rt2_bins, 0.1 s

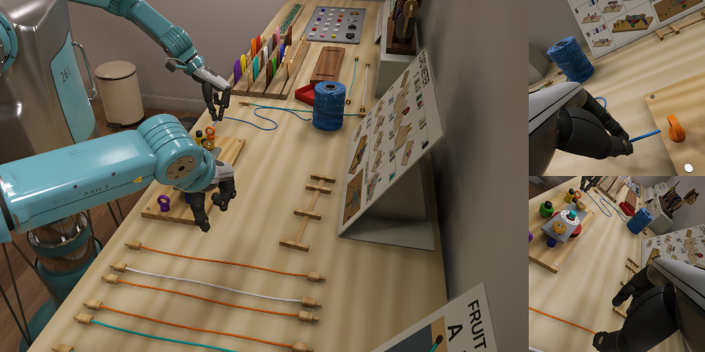R 389 -340 152, 0 0 -100, 62 79 0, 25, tips 15 19 124, 15 75 125, 7 43 74. L 437 194 51, -5 -27 -96, -98 19 0, 0, tips 15 -40 126, 17 -54 126, 7 -45 63. Base. Camera 376 -909 643, 14 79 -59, 98 -18 -1

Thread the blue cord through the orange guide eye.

0 128 128 128 128 128 128 189 128 128 128 128 128 128 128 128 128 127 127 128 128 128 128 255 128 128 128 128 128 128 128 128 128 128 128 128
